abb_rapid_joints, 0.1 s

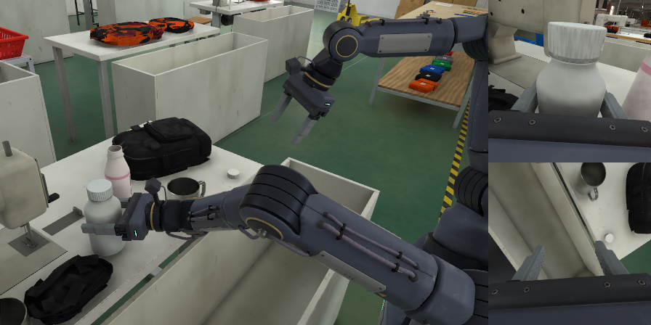R joints -32 23 -2 84 -19 62 146, 507 -34 279, 33 17 -93, 89 -39 24, 74. L joints 7 66 9 69 31 -58 134, 783 301 95, 86 49 -11, 50 -87 0, 75. Torso joints 394. Camera 205 695 647, 41 -75 -52, -84 -53 9
T_ROB_R: MoveAbsJ [-31.7,22.6,-1.6,84.2,-19.4,61.8,146.2], vmax, fine, tool0;
T_ROB_R: g_MoveTo 74.0;
T_ROB_L: MoveAbsJ [7.1,66.2,9.1,69.2,30.8,-57.8,134.0], vmax, fine, tool0;
T_ROB_L: g_MoveTo 74.8;
Set_torso [393.7];

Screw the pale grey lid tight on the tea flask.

T_ROB_L: MoveAbsJ [7.4,66.9,9.0,68.9,30.2,-57.8,134.5], vmax, fine, tool0;
T_ROB_L: g_MoveTo 68.7;
